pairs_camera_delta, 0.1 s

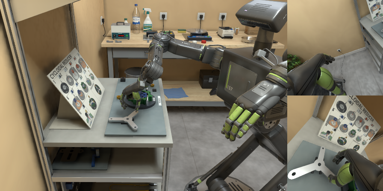R -61 55 1079, 0 88 47, -94 -16 30, 42, tips 15 19 124, 23 75 125, 6 76 125, -10 40 66, -21 39 59. L 273 86 615, 0 89 46, 94 -16 31, 96, tips 15 12 123, 21 -106 124, 4 -106 125, -13 -107 122, -28 -104 102. Base. Camera 618, 1 -89 -46

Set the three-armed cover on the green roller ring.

R: position x=-3 y=+12 z=-8 rotation rx=+0.0 ry=+7.0 rz=+4.2 grip=+1 thumb thumb_x=+0 thumb_y=+0 thumb_z=+0 index index_x=+0 index_y=+0 index_z=+0 middle middle_x=+0 middle_y=+0 middle_z=+0 ring ring_x=+0 ring_y=+0 ring_z=-1 little little_x=+0 little_y=+0 little_z=+0 | L: position x=+0 y=+0 z=+0 rotation rx=+0.1 ry=+0.0 rz=+0.0 | base forward=+0 left=+0 turn_left=+0.0
